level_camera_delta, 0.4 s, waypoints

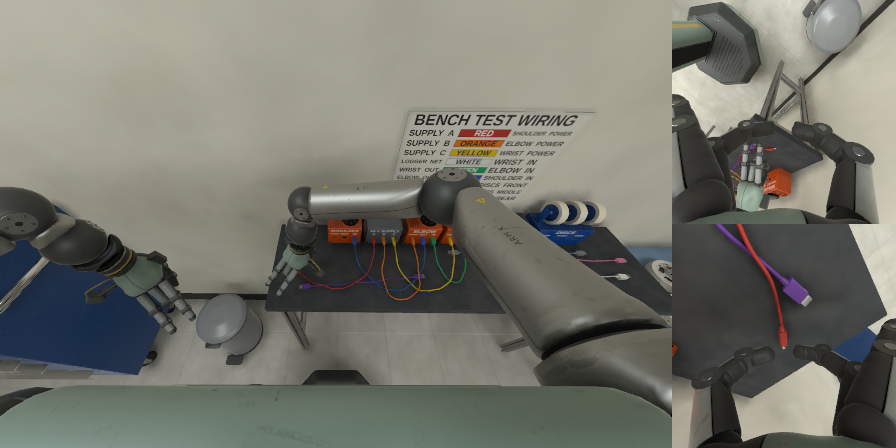R -119 657 346, -16 98 7, -66 -5 -75, 19, tips 0 -19 129, 23 103 129, 0 17 130, -23 103 129. L -396 542 224, 18 98 5, -57 6 82, 16, tips 0 18 129, 23 -102 130, 0 -16 130, -23 -103 129. Base. Head 0 51. Camera 702, 0 78 63, 100 0 0

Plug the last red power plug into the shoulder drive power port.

R502526496501501500492t500505498i500498502m500494497r500497502 L500500500500500500499t500501500i500499499m500500500r500500500 E500499
